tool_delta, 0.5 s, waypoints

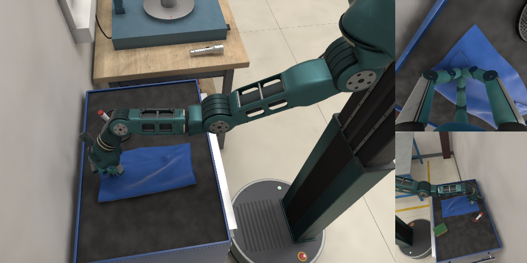R -282 895 462, -5 100 0, 90 5 42, 0, tips 0 -9 148, 8 4 148, -7 4 148. Camera 927, 0 82 57, 100 0 0

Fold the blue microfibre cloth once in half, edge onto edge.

R516500498504502501519t500520487i475486479m526485478
